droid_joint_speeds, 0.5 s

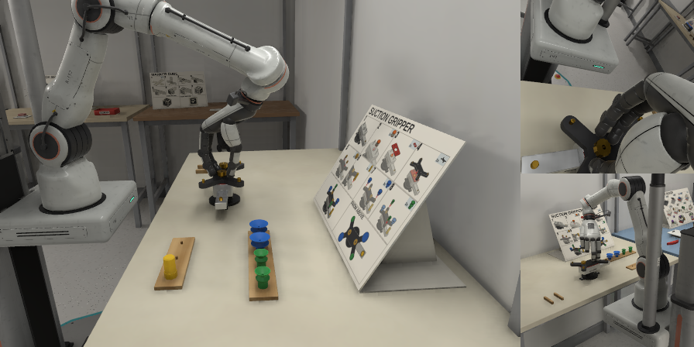R joints 11 22 94 -26 122 161, 486 -39 957, 0 0 -100, -80 60 0, 31, tips 21 41 176, 34 93 178, 9 93 178, -14 57 93, -30 54 83. Torso joints 455. Base. Camera 559 -977 1253, 3 95 -31, 100 -4 -2

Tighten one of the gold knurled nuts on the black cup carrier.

[-0.27, 0.03, -0.04, -0.61, 0.19, -0.88, 0.77, 0.000, 0.000, 0.000, 0.000, 0.000, 0.000, 0.000, 0.000, 0.000, 0.000, 0.000, 0.000, -0.001, 0.000, 0.002, 0.000, 0.000, 0.000, 0.000]
